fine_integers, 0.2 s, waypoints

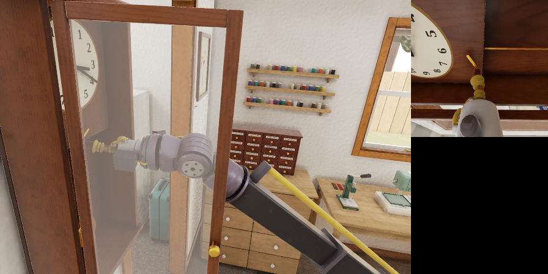R 493 916 1628, 61 80 0, 20 -14 -97, 40. Camera 16 995 1818, 77 -54 -34, -56 -83 6
49308,91603,162765,-15768,3240,-7008,4000

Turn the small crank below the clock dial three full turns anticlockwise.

51175,90114,161324,-15789,3258,-6998,4000
